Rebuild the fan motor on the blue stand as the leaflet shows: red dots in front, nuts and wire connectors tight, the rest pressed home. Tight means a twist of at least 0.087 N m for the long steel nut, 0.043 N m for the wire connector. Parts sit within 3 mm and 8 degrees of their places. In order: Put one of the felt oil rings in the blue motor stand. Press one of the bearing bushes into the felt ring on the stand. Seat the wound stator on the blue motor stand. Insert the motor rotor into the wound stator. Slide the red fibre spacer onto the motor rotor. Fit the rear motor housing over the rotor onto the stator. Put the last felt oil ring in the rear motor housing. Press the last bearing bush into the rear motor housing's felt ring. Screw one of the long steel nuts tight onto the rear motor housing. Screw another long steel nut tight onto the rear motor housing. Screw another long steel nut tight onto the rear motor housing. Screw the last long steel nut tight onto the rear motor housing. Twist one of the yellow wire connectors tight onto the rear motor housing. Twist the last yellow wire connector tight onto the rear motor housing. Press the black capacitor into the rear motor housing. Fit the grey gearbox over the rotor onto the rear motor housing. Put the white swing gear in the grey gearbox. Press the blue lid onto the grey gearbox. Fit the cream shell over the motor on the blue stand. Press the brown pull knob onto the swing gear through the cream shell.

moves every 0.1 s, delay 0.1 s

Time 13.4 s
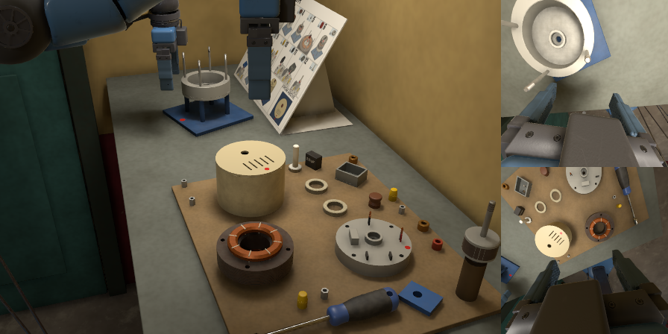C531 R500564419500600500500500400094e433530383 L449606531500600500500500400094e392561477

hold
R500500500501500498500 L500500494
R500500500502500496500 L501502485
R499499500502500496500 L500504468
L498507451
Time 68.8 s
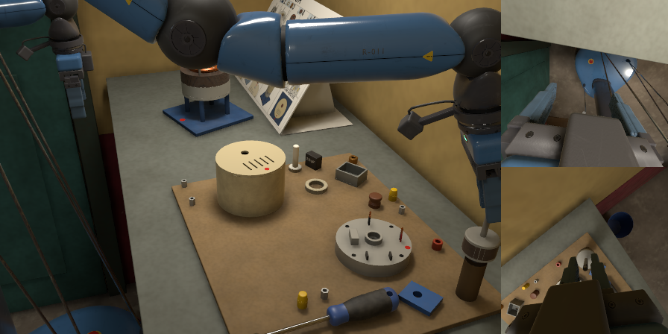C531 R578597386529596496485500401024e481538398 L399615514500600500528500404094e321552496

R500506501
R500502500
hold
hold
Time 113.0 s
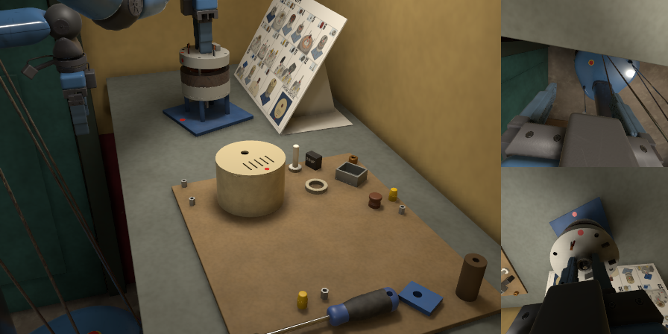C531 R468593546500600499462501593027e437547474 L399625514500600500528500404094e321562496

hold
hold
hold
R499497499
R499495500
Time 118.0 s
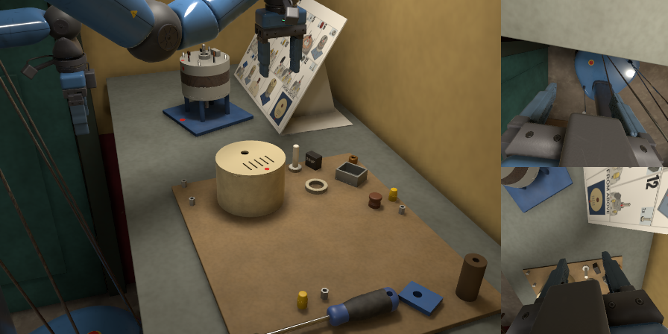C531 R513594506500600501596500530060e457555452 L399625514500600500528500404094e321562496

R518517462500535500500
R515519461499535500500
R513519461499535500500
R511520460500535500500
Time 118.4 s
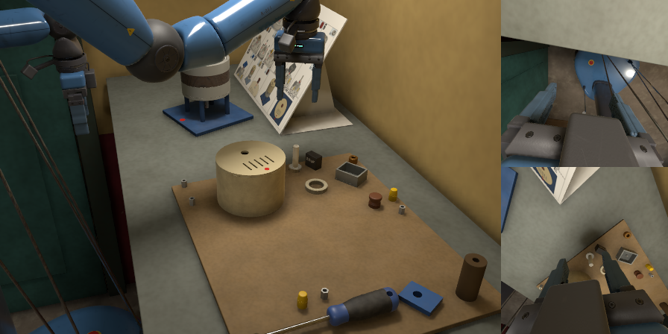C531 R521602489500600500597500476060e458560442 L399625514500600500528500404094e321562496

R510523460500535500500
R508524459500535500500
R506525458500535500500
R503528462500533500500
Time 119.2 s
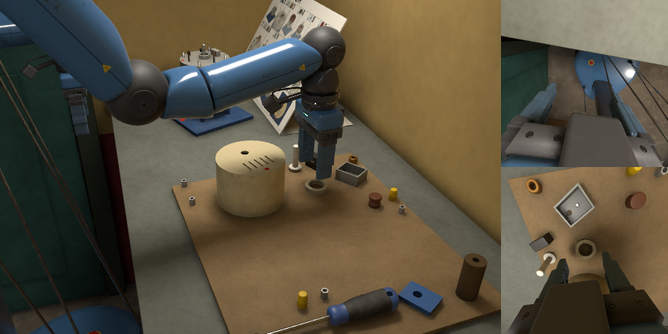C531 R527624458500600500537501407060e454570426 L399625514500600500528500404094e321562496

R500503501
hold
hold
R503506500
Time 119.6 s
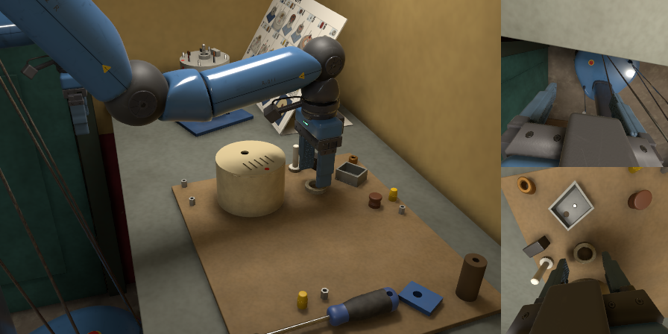C531 R527627458500600500537500407060e454570426 L399625514500600500528500404094e321562496

R505513500500500499500
R504514500
R502511500500500500476
R500506500
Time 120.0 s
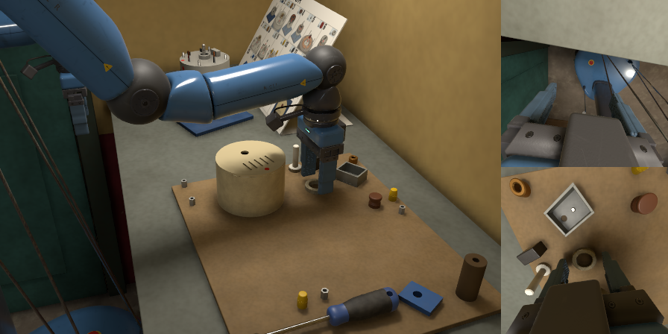C531 R528631458500600500537500407060e455569426 L399625514500600500528500404094e321562496

R500502500
hold
hold
hold
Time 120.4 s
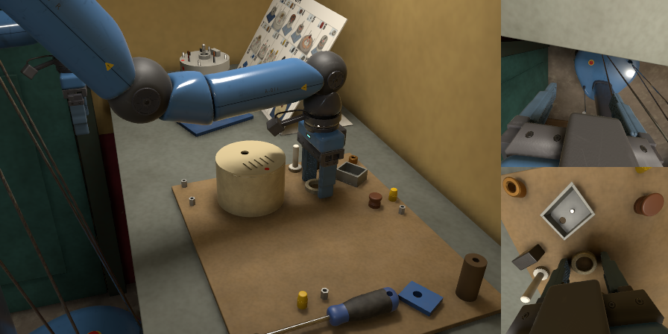C531 R529633458500600500537500407049e455569426 L399625514500600500528500404094e321562496

hold
hold
hold
R500491500
R500480502
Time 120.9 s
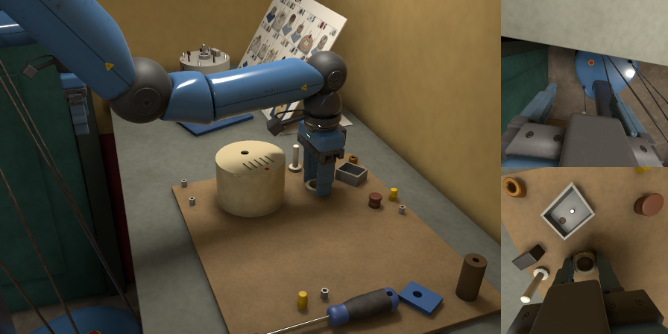C531 R529633458500600500537500407042e455569426 L399625514500600500528500404094e321562496

R499467512500498500500
R497457525500496500500
R492457539500495500500
R487463549500493500500
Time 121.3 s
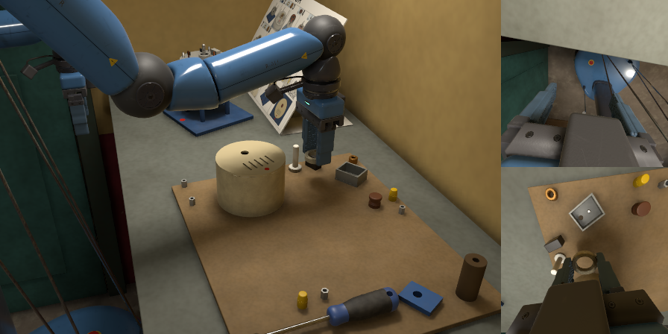C531 R528617465501600500541500409042e456568429 L399625514500600500528500404094e321562496

R484467553500492500500
R481470554500492501500
R478474553500492501500
R476477552500492500500
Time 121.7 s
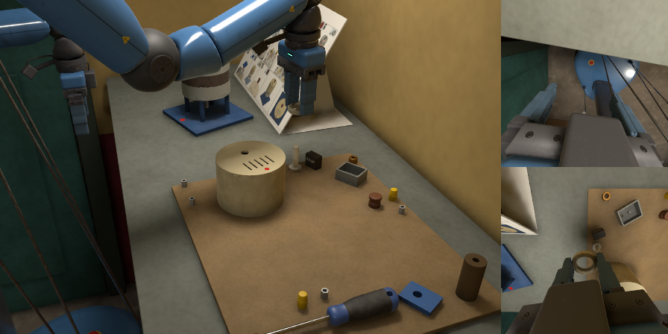C531 R520603489501600500551500414042e457562440 L399625514500600500528500404094e321562496

R472478552500492500500
R469477551500492500500
R465478549500492500500
R462481547501492500500
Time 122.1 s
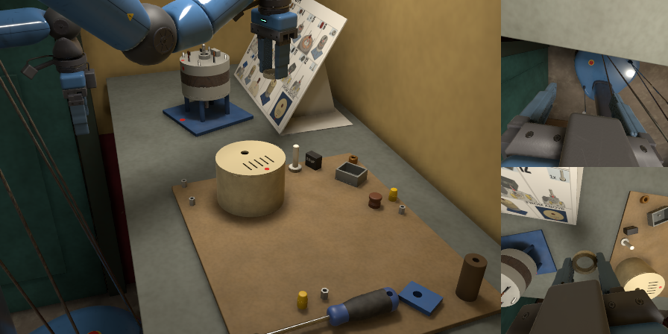C531 R507593512501600499562499421042e454556454 L399625514500600500528500404094e321562496

R460484546501491501500
R457486545500491501500
R454488543500492500500
R452490541500492500500
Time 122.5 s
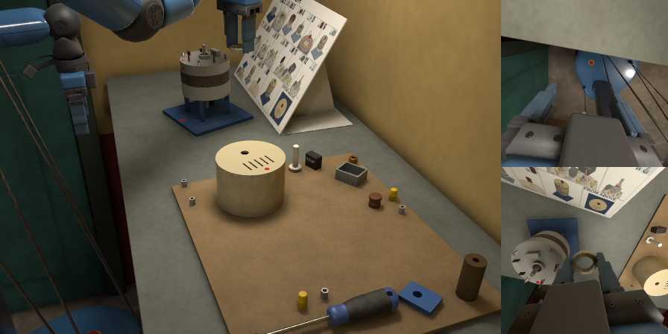C531 R488586532500600500572499430042e448550466 L399625514500600500528500404094e321562496

R454495535500493500500
R461501527501494500500
R477510515
R493516505
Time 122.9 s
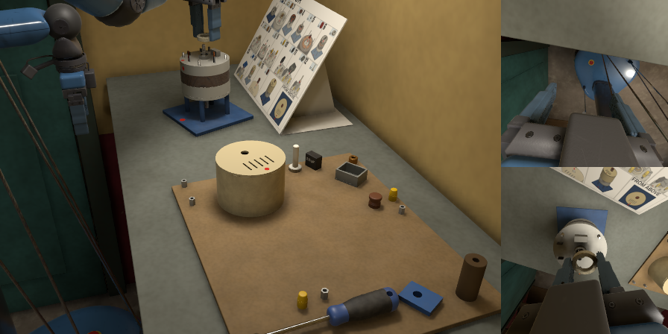C531 R469585546501600500578499438042e438546474 L398625514500600500528500404094e321562496

R500512501
hold
R501500500500499500500
R500500500
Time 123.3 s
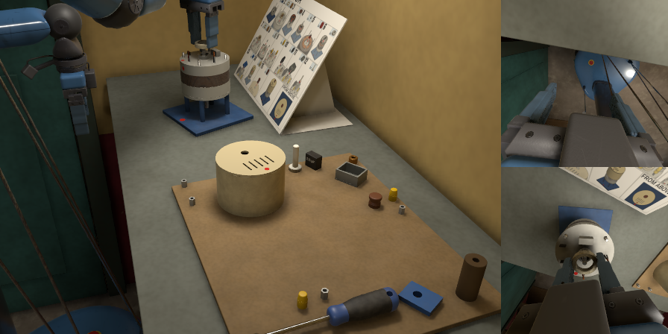C531 R469589546501600500578500438042e437546474 L399625514500600500528500404094e321562496

hold
hold
R500502499
R500505499
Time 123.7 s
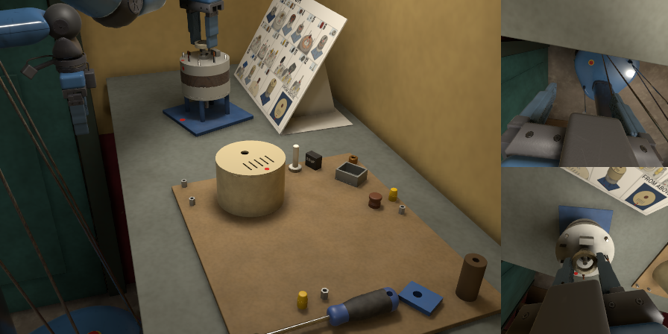C531 R468589546501600500579500438042e437546474 L398625514500600500528500404094e321562496

R499506499
R499505500
R499505500
R500505500
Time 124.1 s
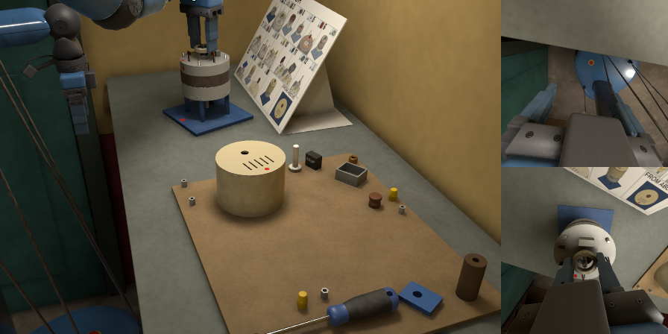C531 R468592546501600500579500438042e437547474 L399625514500600500528500404094e321562496

R500506500
R501505500
R501505500
R500505500
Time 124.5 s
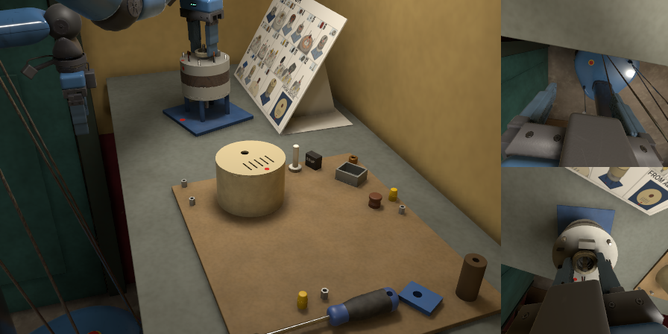C531 R468594546501600500579500438042e437547473 L399625514500600500528500404094e321562496

R500505500
R500505500
hold
R500502499
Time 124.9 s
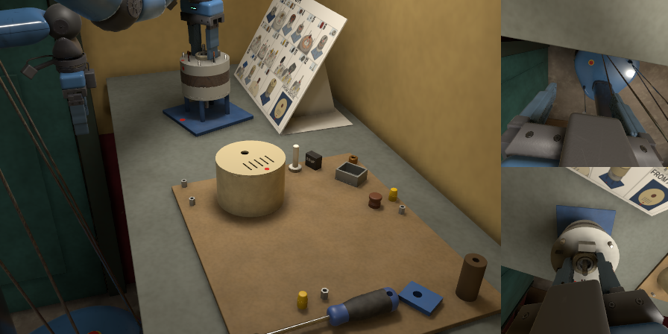C531 R468596546501600500579500438042e437547473 L399625514500600500528500404094e321562496

hold
hold
R500501499500500501514
R500500499500500500509
hold
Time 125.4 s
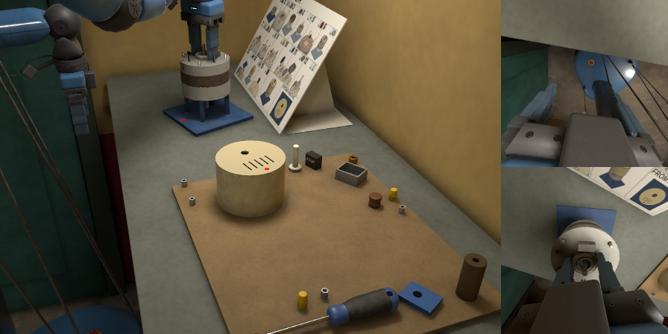C531 R468596546500600501579501438042e437548473 L398625514500600500528500404094e321562496

hold
hold
hold
hold
R501490500
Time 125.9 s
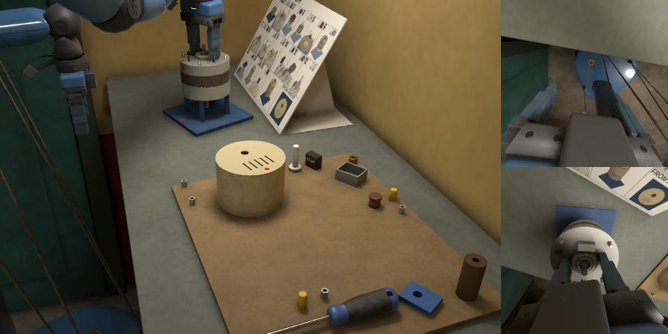C531 R468596546500600500579500438051e437548473 L399625514500600500528500404094e321562496

R503479499
R511470495501502500500
R521468490501504500484
R536484484502505499500
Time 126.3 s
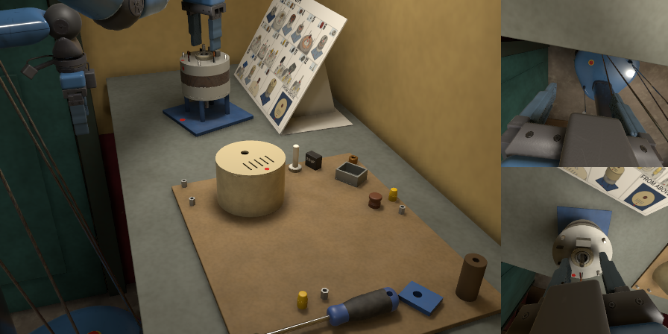C531 R471588545501600501578500437051e438547473 L398625514500600500528500404094e321562496

R549505477503507498500
R552522473503508497500
R549532473503507497500
R543539476503506497500
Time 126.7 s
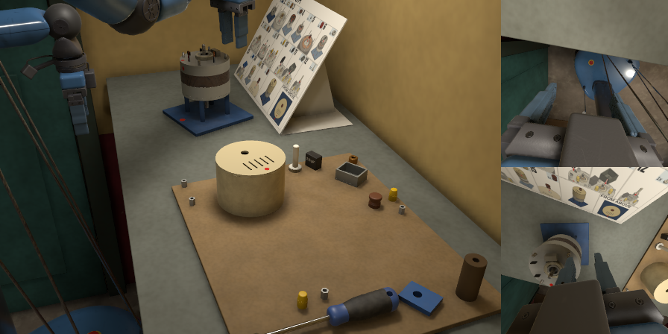C531 R490588536504600505571501430035e447548468 L399625514500600500528500404094e321562496

R537540480503506498500
R524533486502504498500
R512524492
R504512497500501499500
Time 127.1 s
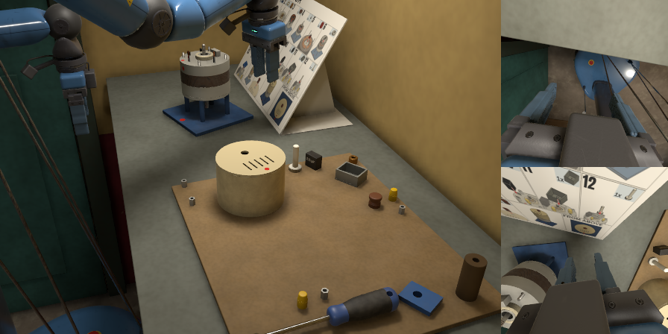C531 R506604527507599508565502424035e452552460 L399625514500600500528500404094e321562496

R501503500
hold
hold
B500501500
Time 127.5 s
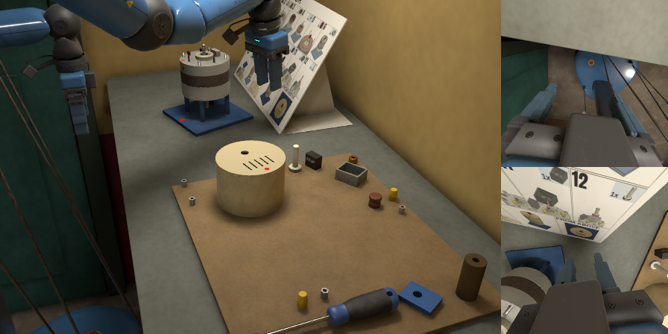C531 R507608527507599508565501424035e452552460 L399625514500600500528500404094e321562496

B500508500
R500500500 B501518501
B502526502
B501525502
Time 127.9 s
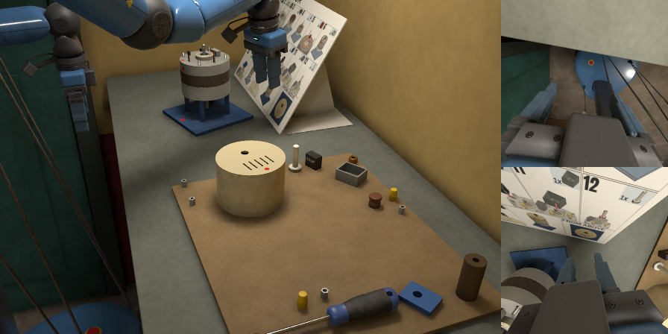C531 R506607531507599509565502424035e451552464 L397625518500600501528501404094e320562500

B500515501
hold
hold
hold
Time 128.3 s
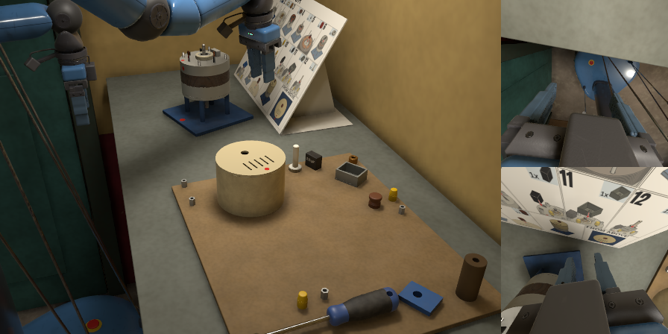C531 R504608540508599507565501424035e450552471 L395626526500600499528499404094e318562507

hold
hold
hold
hold
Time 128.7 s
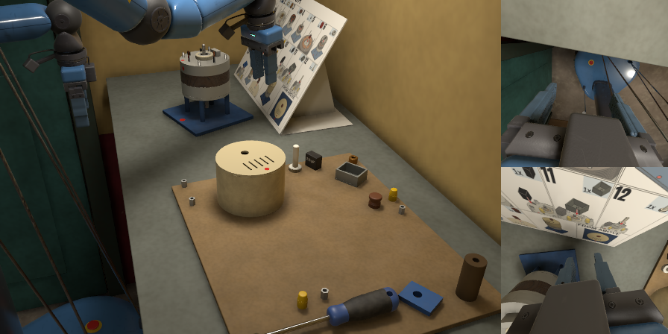C531 R504608537507599508565502424035e450552470 L396625524500600500528500404094e318562506

hold
hold
R501498497
R504493496500501500500
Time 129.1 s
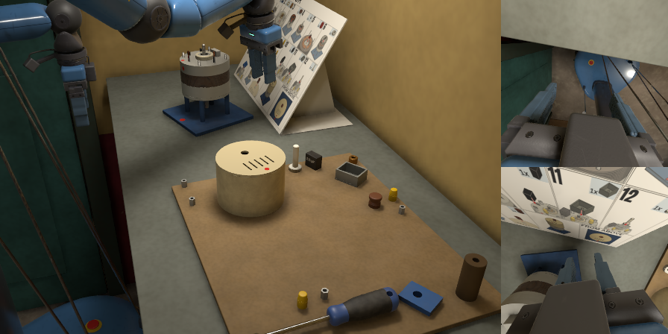C531 R504608538508599508565501424035e450552471 L396625524500600500528500404094e318562506

R509487492501502499500
R520482478501504498500
R531480464502506497500
R538482455503507497500
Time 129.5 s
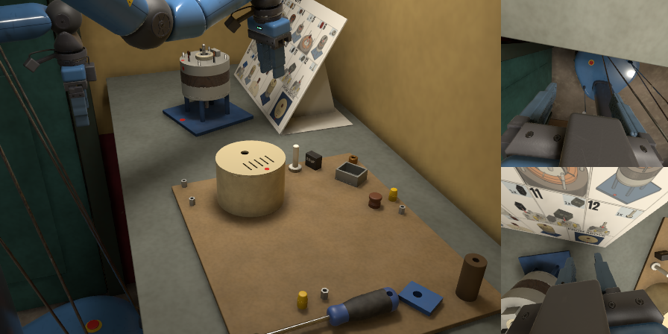C531 R511601531510599509561501421035e451554468 L396625525500600500528500404094e318562506

R541486451503508497500
R541493451502509496500
R541499452502508495500
R540507453501508495500
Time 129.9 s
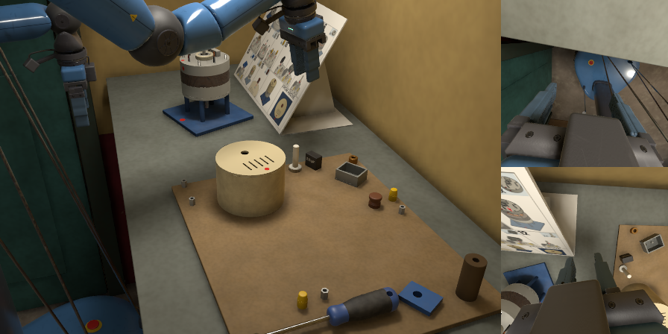C531 R529596509517598512551502414035e457557457 L396625524500600500528500404094e318562506

R539514454501508496500
R537525456501508496500
R533536460501507496500
R524546469501505496500
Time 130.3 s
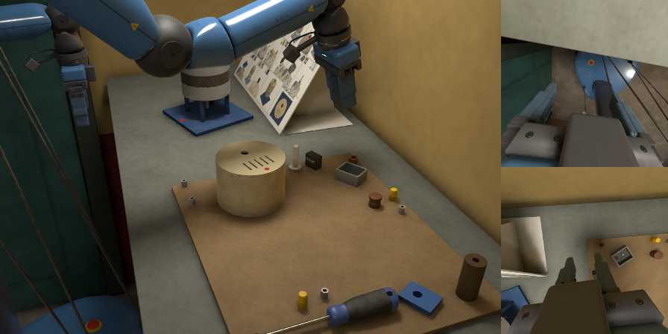C531 R544603492523596512542501409035e462559447 L396625524500600500528500404094e318562506

R514549480500503497500
R506540490
R501526498
R499513500
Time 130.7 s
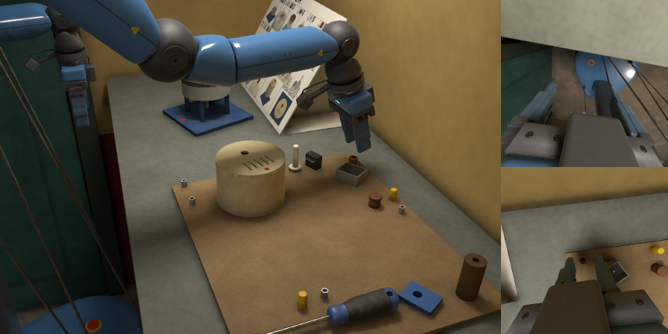C531 R552624482527596511537500407035e464559443 L396625524500600500528500404094e318562506

hold
hold
hold
hold
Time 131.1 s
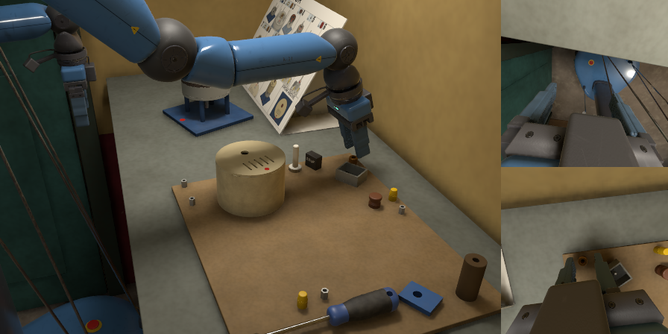C531 R552626482528595511537500407035e464559443 L396625524500600500528500404094e318562506

hold
R500500502
hold
hold
hold
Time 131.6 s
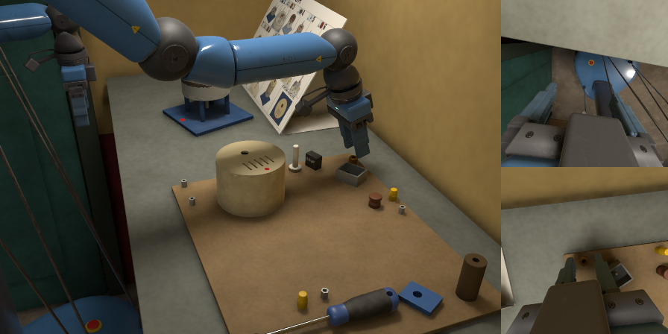C531 R552626482528595511537500407035e464559443 L396625524500600500528500404094e318562506

R501505502
R502510504
R501509504
R500506502
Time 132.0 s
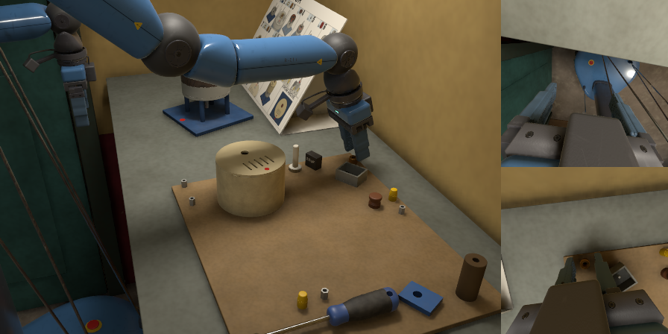C531 R553628483528596511537500407035e465557444 L396625524500600500528500404094e318562506

R500503500
hold
hold
R499500500501501500476
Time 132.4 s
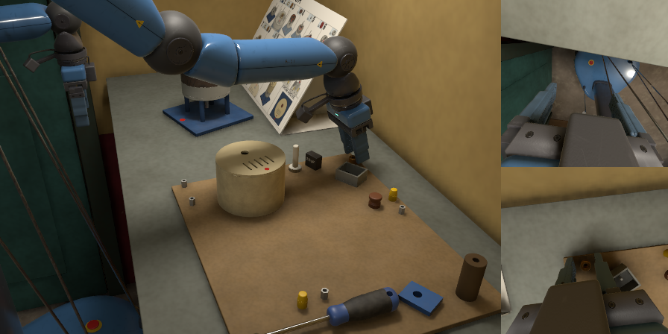C531 R553630484528595511537500407035e465557444 L396625524500600500528500404094e318562506

hold
R500500500500500500500
hold
hold
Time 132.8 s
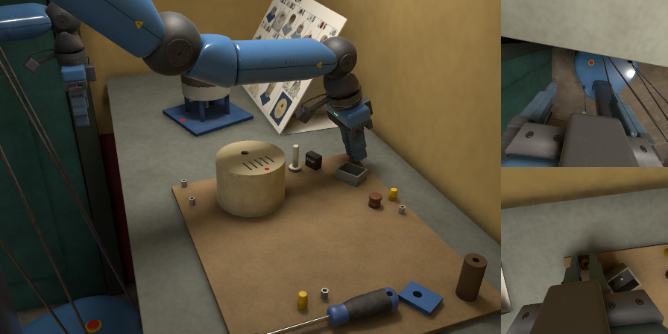C531 R553629484528595512537501407012e465557444 L396625524500600500528500404094e318562506

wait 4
R500501500
hold
hold
R500499500
R500498500
R500497501
